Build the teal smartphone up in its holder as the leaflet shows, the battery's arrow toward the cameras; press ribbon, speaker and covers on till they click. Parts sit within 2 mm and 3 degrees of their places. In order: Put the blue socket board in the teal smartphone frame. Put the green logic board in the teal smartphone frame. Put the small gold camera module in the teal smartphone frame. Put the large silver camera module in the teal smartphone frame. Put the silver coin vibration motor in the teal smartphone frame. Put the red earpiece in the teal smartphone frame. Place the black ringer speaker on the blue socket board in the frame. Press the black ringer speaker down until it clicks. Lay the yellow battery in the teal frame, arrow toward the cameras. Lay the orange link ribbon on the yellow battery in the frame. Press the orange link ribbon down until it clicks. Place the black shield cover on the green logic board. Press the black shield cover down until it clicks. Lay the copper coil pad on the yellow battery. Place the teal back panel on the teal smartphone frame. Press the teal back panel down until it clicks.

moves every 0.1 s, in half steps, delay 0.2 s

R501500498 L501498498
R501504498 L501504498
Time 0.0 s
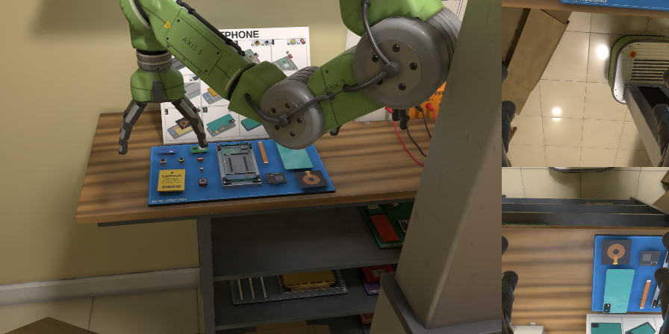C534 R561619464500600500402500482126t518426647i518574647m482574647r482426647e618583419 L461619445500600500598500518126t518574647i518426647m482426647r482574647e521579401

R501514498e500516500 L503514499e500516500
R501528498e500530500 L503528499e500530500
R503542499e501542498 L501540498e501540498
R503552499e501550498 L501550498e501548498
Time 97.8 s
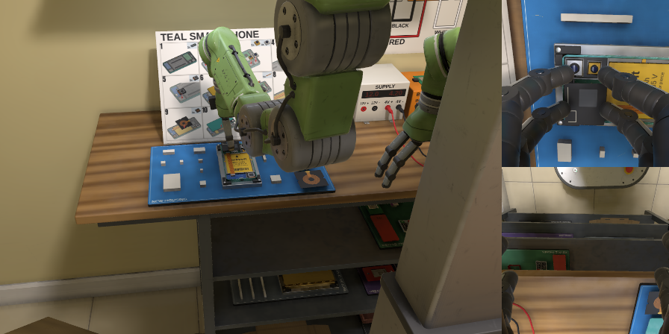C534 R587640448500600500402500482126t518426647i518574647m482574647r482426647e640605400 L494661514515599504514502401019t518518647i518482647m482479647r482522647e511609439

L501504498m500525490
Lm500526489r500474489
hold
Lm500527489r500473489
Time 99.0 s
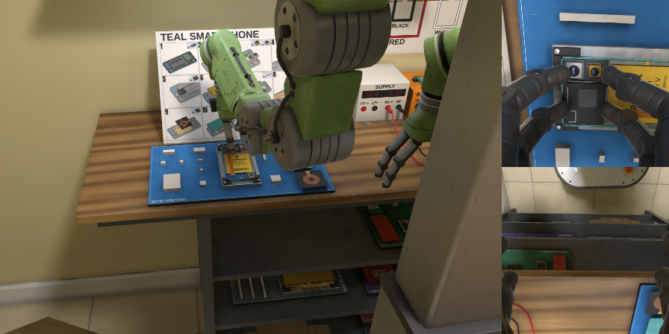C534 R587640448500600500402500482126t518426647i518574647m482574647r482426647e640605400 L494663514515599503515501401039t518528647i518473647m482478645r482522645e511609440

Lm500505497r500495497
Lm500503498r500497498
Lm500501499r500499499
Lm500499500r500501500
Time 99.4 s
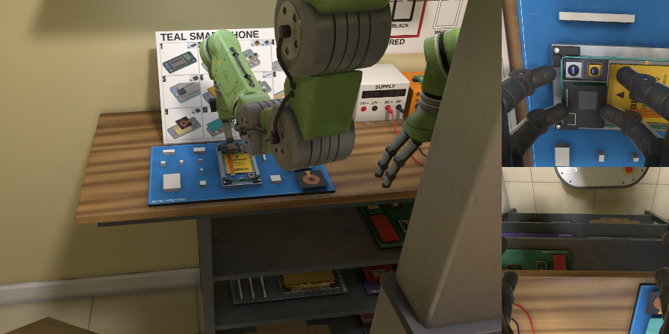C534 R587640448500600500402500482126t518426647i518574647m482574647r482426647e640605400 L494663514515599503515501401051t518534647i518466647m482477643r482523643e511609440

Lm500497501r500503501
L501496498m500494502r500506502
L501494498m500491503r500509503
L501494498m500492503r500508503
L501492498m500494502r500506502
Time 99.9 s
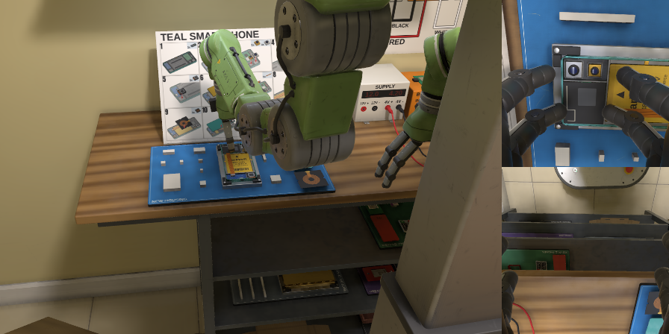C534 R587640448500600500402500482126t518426647i518574647m482574647r482426647e640605400 L494662514515599503515501401051t518534647i518466647m482473644r482526644e511609440

hold
L501496498
hold
hold
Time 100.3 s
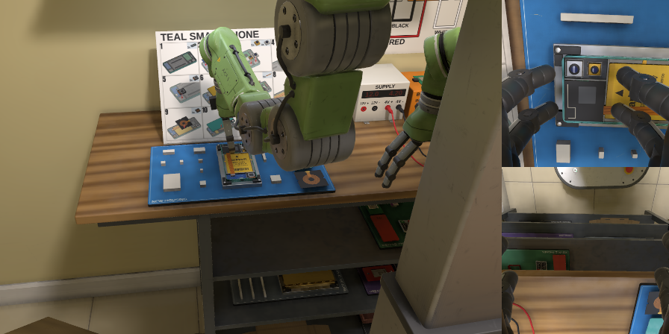C534 R587640448500600500402500482126t518426647i518574647m482574647r482426647e640605400 L494661514515599503515501401051t518534647i518466647m482466647r482533647e511608440

hold
L500496500499500497500t500494500i500506500m500506500r500494500
L500496500500500496500t500489500i500511500m500511500r500489500
L500498500499500497500t500488500i500512500m500512500r500488500
Lt500487500i500512500m500512500r500488500
L501500498t500494500i500505500m500506500r500495500
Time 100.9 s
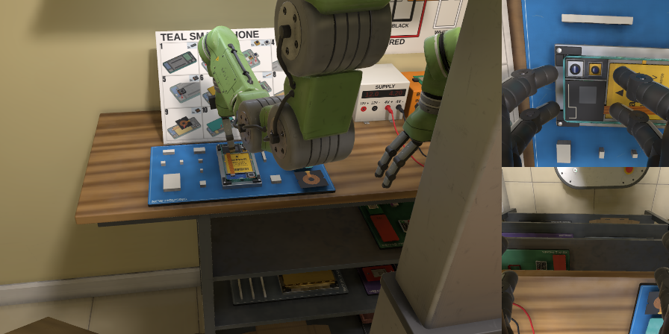C534 R587640448500600500402500482126t518426647i518574647m482574647r482426647e640605400 L494661514517599503515500401033t518524647i518475647m482475647r482525647e510607440

L502502497t500490496i500515495m500515495r500486495
L501502498t500498500i500502500m500502500r500498500
L501502498t500497499i500505499m500504499r500496499
L499504497t500486495i500519492m500519492r500481492
